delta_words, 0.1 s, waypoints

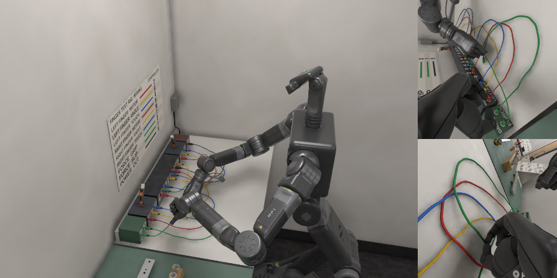R -114 1277 1453, -42 90 8, -18 1 -98, 0, tips 17 37 107, 19 51 108, 6 45 64, -10 43 57, -22 42 52. L -168 1165 1234, -63 78 -1, -22 -20 -95, 7, tips 17 -31 106, 18 -63 108, 6 -43 74, -10 -40 66, -21 -39 60. Base. Camera 1296, -1 53 85, 100 1 0

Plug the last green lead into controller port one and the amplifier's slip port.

R right 2 near 1 tipaway 0 open 1t501506497i501495497m501500500r500500499l501499500 L down 1 close 1t500500500i500500499m500500500l500500500 B499500500
